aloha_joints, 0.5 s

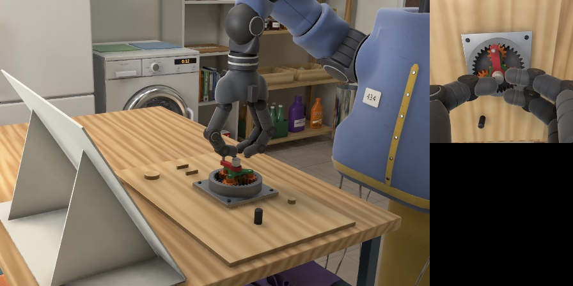R joints 129 17 -110 113 -68 31 9, 632 40 91, 0 0 -100, -100 6 0, 7, tips 0 -16 159, 15 14 160, -15 14 160. Torso joints 480. Camera 1212 891 450, -50 -81 -31, -86 51 3
[2.247, 0.296, -1.924, 1.978, -1.184, 0.535, 0.159, 0.05, 0.000, -0.016, 0.159, 0.015, 0.014, 0.160, -0.015, 0.014, 0.160, 0.480]

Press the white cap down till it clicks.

[2.239, 0.297, -1.926, 1.985, -1.181, 0.525, 0.164, 0.00, 0.000, -0.009, 0.159, 0.015, 0.007, 0.160, -0.015, 0.007, 0.160, 0.480]
